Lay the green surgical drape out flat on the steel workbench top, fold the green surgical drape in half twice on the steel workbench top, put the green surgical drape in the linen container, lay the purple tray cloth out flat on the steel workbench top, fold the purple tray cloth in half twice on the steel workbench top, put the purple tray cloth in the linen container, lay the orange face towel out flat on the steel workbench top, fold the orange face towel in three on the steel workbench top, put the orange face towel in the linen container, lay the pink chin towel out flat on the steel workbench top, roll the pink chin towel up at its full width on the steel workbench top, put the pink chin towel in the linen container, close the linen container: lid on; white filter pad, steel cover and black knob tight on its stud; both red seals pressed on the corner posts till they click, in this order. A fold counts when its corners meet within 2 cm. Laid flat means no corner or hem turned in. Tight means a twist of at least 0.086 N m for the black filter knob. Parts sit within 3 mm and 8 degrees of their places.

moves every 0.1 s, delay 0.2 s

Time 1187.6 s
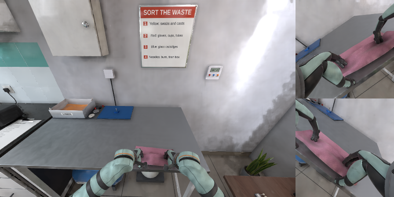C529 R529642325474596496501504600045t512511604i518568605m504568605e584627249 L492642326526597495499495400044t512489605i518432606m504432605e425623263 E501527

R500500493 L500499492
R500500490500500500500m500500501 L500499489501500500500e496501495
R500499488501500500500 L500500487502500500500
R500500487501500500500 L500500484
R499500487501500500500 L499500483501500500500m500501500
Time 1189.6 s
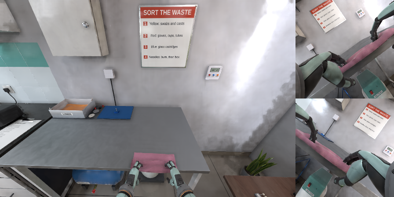C529 R530646316472580553499444583045t512510604i518568605m503568605e593626220 L492648314528580552496556417044t512489605i518432606m504432605e411624243 E501527

R499503499508499500500 L500503500509501499500
R500502499m501498501
R500501499501500500500
Ri499498500 Lm500501501
Rm500497500
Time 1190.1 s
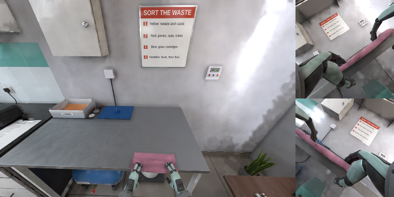C529 R530647316470570565498431573046t512510604i518569605m504569606e585627211 L492649315530570565496569427045t512489605i518432606m503432605e410625241 E501527

Ri499497500
Ri500497500
R500500501m500497499 Lm501502500
R501500502m500496499 L500499502
R501500503500500500500i500497499 L500498504501500500500
R501499505501500500500 L501497507
R501498507m499498500 L501497508501500500500
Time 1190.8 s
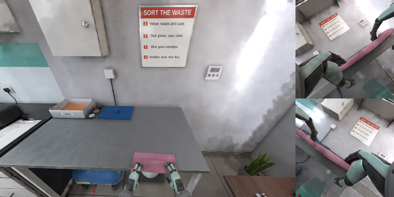C529 R530647316470570565498431573045t512510604i518568605m504568605e585628211 L492649315530570565496569428044t512489605i518432606m504432606e410625242 E501527

R500496508501500500500i500499500 L500496509
R500494508502500500500t500504500i500497500m500497500 L500494508502500500500t500496500i500504500m500503500
R500492504504500500500i500498501m500499500 L501492503504500499500i500502500m500502500
R499492499505500500500t500501500i500500501e492501494 L501492499505500499500t500499500
R499493496504500500500t500504500i500496500m500496500 L500492496504500500500t500496500i500505500m499505500
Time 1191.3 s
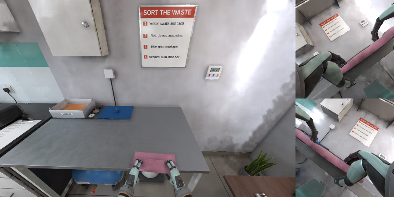C529 R530646320470568567498430571042t513511604i517565605m503565605e585628213 L492647319530568566496570429043t512489605i518432606m504434606e411624244 E501527

R500493496503500500500t500508500i500495500 L500493496503500500500t500495500i500506500
R501495497t500510500i500495500 L500496497t500494500i500506500m500506500
R500497498t500504500i500495500m500496500 Lt500495500i500507500m500506500
Rt500504500i500495500m500496500 Lt500496500
Rm500496500 Lt500495500
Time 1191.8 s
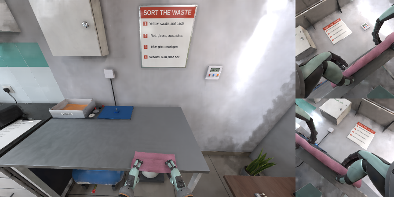C529 R530643319470564571498425566029t513519605i517560605m503560605e582628210 L492644318531564570496575434030t513483605i518439606m503440606e411624243 E501527

Rt500504499m500501500 Lt500495499i499505499m500502499
Rt501510498i500494499m500498500 L500498499t500498500i500500499m500501500
Rt501516495i500491497m500496499 Lt500499500
Ri500491497 Li500498500
Rt501510497m500496499
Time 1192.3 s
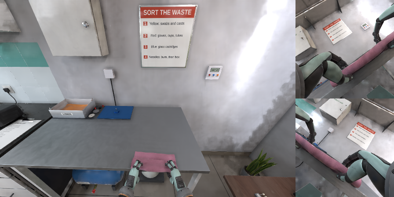C529 R530643319470564571498425566017t513526604i517554605m503557605e582628210 L492644318531564571496575434018t513477604i518446605m503445605e411624243 E501527

Rt501503500i500498500m500499500
Rt500498502i500500501m500501501
Rt500496502i500501501
Rt500498501i500499500m500500501
Rt500501500i500498500m500499500
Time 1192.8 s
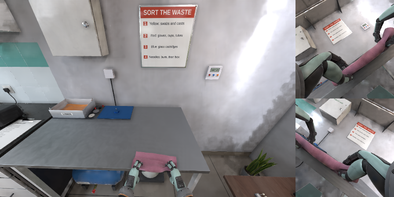C529 R530643319470564571498425566008t513532603i518551604m503553604e582628210 L492644318531564570496575434019t513477605i518444605m503445606e411624243 E501527

Rt500501500
Rt500504499i500497499m500498499 Lt500494500i500504500m500506500
R500499499t501505499i500496499m500498500
Rm500498500 Li500505500m500506500
R500499499t501505498 Lt500495500i500505500m500506500
Ri499496499m500498499 Lt500495500i500505500m500506500
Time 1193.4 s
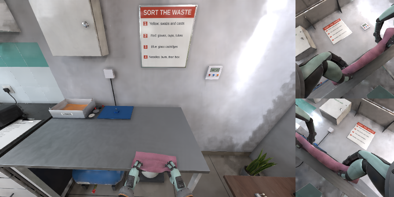C529 R530643319470564571498425566007t513531604i518549605m503552605e582628210 L492644318531564570496575434011t513472605i518447605m503450606e411624243 E501527

Rt500505498 Lt500500499i500505500m500506500
L500498500t500500499i500505500m500507499
Ri500496499 Li500505500m500507499
Li500506500m500507499
Li500506499m501503499
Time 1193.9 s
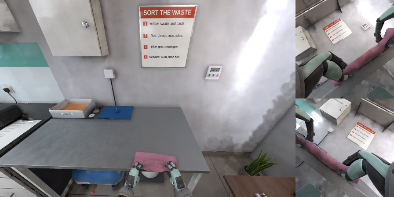C529 R530643319470564571498425566006t513532603i517549605m503551604e582628210 L492644318531564571496575434005t513472605i518454606m503456607e411624243 E501527

Lt500498500i500506498m501502498
Lt501490498m501506497
Lt502483495i499508497m500508496
Lt502478492i498510495m501510495
Li498511495m501510495
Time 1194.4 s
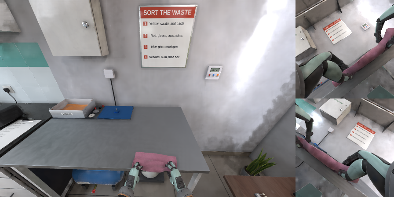C529 R530643319470564571498425566006t513532603i518549605m503551604e582628210 L492644318531564571496575434002t512473605i518459605m503458606e411624243 E501527

R500499500
hold
hold
hold
R501497502498501500500 L500499501497500500500
R501496503495501500500 L500497502494499501500
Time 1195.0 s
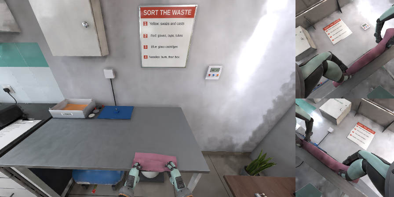C529 R530643319470564571498425566006t513532603i518549605m503551604e582628210 L492644318531564571496575434001t511473605i515459605m503459606e411624243 E501527

R500496504490501500500 L500495504490499501500e500499506
R500495504486501499500 L500494505487499501500i501511495e500498509
R500494505484501498500t501506499i500495499 L500494506485499501500e503499510
R500494505484501499500t501507498i500494498m500498500 L500494506484499502500m501509496e505500511
R499494504484500499500t501509497i500493497m500497499 L500492506485499502500t503478492e507500513
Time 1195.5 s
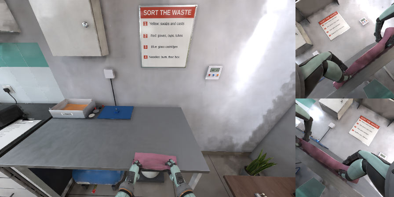C529 R530642320472573562499435576006t513532603i518549605m503550604e590627218 L492642319529574561496565424001t511473605i516459605m503459606e411624245 E501527

R500494505484500499500t501511496i499491497m500496499 L500492506485499501500e508500514
R500493506484501500500t501513495i499491496 L500493507484499501500t502477492e510500515
R499493506484501500500t501514494i499490496m500496498 L500493507484499501500e512500515
R499494506485501500500 L500492508485499500500e513500516
R500494506485501499500 L500492508485499500500e514499517
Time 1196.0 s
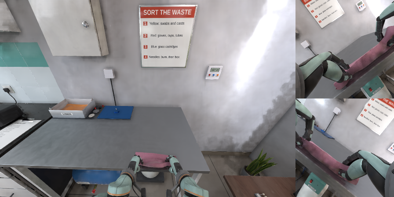C529 R530640322474589538499461592004t513532603i518548605m503549604e593627233 L492640322526589537496539408000t513474605i521461604m502460606e414624252 E501527

R500494507484501499500 L500493508484499501500e516499518
R500495507484501500500 L500494509485499501500e517498518
R500497507485500500500 L500495509485499501500e517497517
R500496508485500500500 L500495509484499500500e517496518
R500496508484501500500t501512496i500491497m500497500 L500496509484499500500
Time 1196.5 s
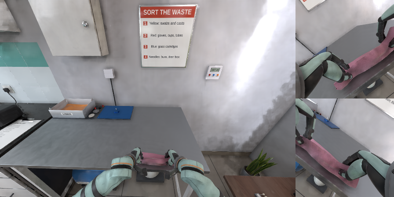C529 R530638326475596508501492600003t513533603i517549605m503549604e585627248 L492637327525597507498508400000t512474605i521461604m502460606e424623263 E501527

R500497508484501500500t502514495i500490496m500497499 L500497509485499501500
R500498508485500500500 L501497510485500501500
R500499508485500500500t501513495 L501498510485500500500
R500499508485500500500t501511496i499491497 L500499509485499500500
R500499508485500499500t500506499i499495499m500499500 L500500509485500500500
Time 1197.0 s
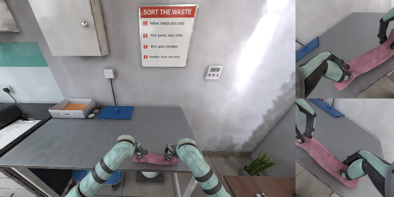C529 R530638329474595482501519598003t513533603i518549605m503549604e579625259 L492636331524595481499481402000t512474605i521462604m502460606e431621271 E501527

R500500507485500499500t500505499 L500501509485500501500
R500500507485500500500e498485524 L500502509486500501500e505484521
R500501508488500500500t501507498i499494498m501498499e503484523 L500502509488500500500e500483520
R500501508491500500500t501508497i499493498m501497499e503486519 L500503509491500500500e501485517
R500502506492500500500 L500504507493499500500
